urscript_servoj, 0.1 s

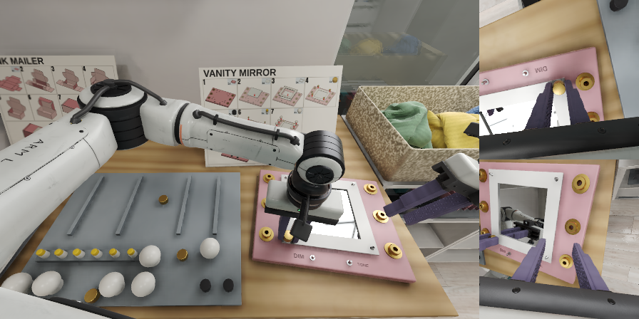R joints 83 65 -88 94 -70 77 20, 456 -282 90, -5 40 -91, 9 -91 -41, 50. L joints 84 6 -96 97 84 -84 93, 372 -45 43, 0 0 -100, -3 100 0, 23. Torso joints 302. Base. Camera 148 19 511, 67 16 -73, 23 -97 0
servoj([1.4522, 1.1387, -1.5402, 1.6451, -1.2297, 1.3482, 0.3456]) # right
rq_move(155) # right
servoj([1.4728, 0.1068, -1.6738, 1.6901, 1.4599, -1.4675, 1.6225]) # left
rq_move(210) # left
set_torso([0.302])
set_base([0.000, 0.000, 0.0000])

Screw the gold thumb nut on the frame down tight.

servoj([1.4462, 1.1383, -1.5427, 1.6449, -1.2325, 1.3406, 0.3430]) # right
servoj([1.4767, 0.1077, -1.6894, 1.6930, 1.4626, -1.4525, 1.1547]) # left
rq_move(216) # left
set_torso([0.305])
set_base([0.000, 0.000, 0.0002])
